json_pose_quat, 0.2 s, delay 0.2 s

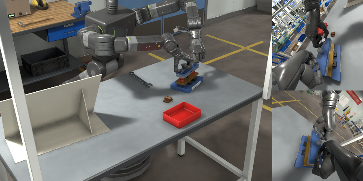R 566 -62 104, -1 0 -100, 35 93 -1, 13, tips 17 28 106, 18 67 108, 6 43 74, -10 40 65, -21 39 59. L 567 63 102, 0 0 -100, -63 77 0, 13, tips 18 -27 107, 17 -66 108, 6 -44 74, -10 -41 64, -21 -39 58. Base. Camera 1408 -1533 909, -54 69 -47, 80 60 -4
{"right": {"position": [0.566, -0.062, 0.104], "rotation": [0.002, -0.180, -0.984, 0.002], "gripper": 0.013, "thumb": [0.017, 0.028, 0.106], "index": [0.018, 0.067, 0.108], "middle": [0.006, 0.043, 0.074], "ring": [-0.010, 0.040, 0.065], "little": [-0.021, 0.039, 0.059]}, "left": {"position": [0.567, 0.063, 0.102], "rotation": [0.001, -0.336, 0.942, 0.000], "gripper": 0.013, "thumb": [0.018, -0.027, 0.107], "index": [0.017, -0.066, 0.108], "middle": [0.006, -0.044, 0.074], "ring": [-0.010, -0.041, 0.064], "little": [-0.021, -0.039, 0.058]}, "base": [0.000, 0.000, 0.000]}

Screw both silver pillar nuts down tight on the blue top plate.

{"right": {"position": [0.566, -0.060, 0.103], "rotation": [0.000, 0.145, -0.989, 0.001], "thumb": [0.018, 0.028, 0.106], "middle": [0.006, 0.044, 0.074], "ring": [-0.010, 0.041, 0.066]}, "left": {"position": [0.566, 0.063, 0.102], "rotation": [0.000, -0.620, 0.784, 0.002], "thumb": [0.018, -0.028, 0.107], "ring": [-0.010, -0.040, 0.066], "little": [-0.021, -0.039, 0.060]}}
